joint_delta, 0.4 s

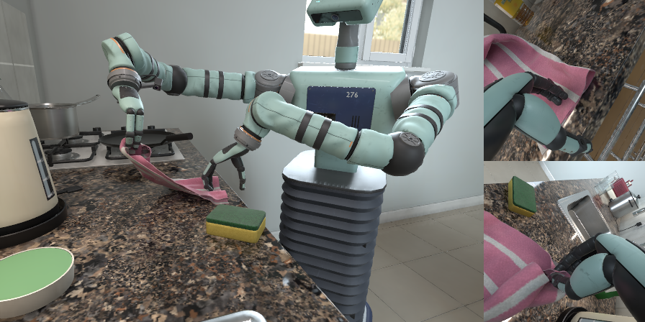R joints 72 79 -48 84 128 -77 -12, 583 -337 135, 10 -5 -99, 62 78 2, 0, tips 14 36 102, 17 49 104, 4 48 104. L joints 78 3 -54 82 -157 90 173, 432 -202 15, -2 5 -100, -45 89 5, 62, tips 13 -2 105, 18 -77 105, 4 -77 105. Torso joints 222. Camera 1005 99 266, -87 -40 -28, -42 91 2

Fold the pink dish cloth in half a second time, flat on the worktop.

R496487501470490504471501t500508497i500492497m500498499 L469517505564465549497499t500500500i499501500m500503501
